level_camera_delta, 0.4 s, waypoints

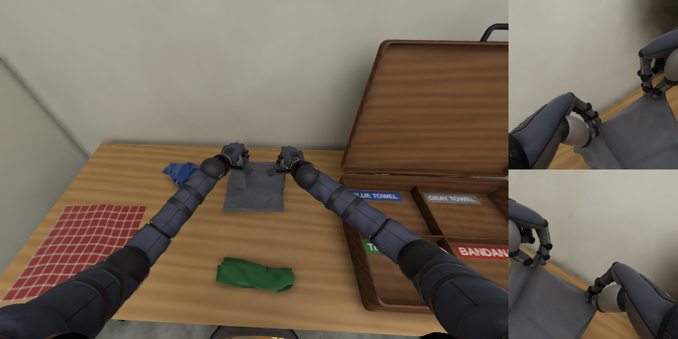R 100 598 535, -21 90 39, 0 -40 92, 0, tips 15 41 125, 23 47 125, 7 52 126, -10 43 56, -22 42 51. L -39 599 549, 27 90 35, -17 40 -90, 0, tips 16 -42 123, 24 -55 125, 7 -54 125, -10 -43 56, -22 -41 51. Base. Head 0 50. Camera 770, 0 77 64, 100 0 0

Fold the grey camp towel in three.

R505508544502500499500t502516495i499495498m499492496r500500500l501500501 L505508544502501500500t500492497i499504499m500504498r500500500l500500501 B500500500 E500501
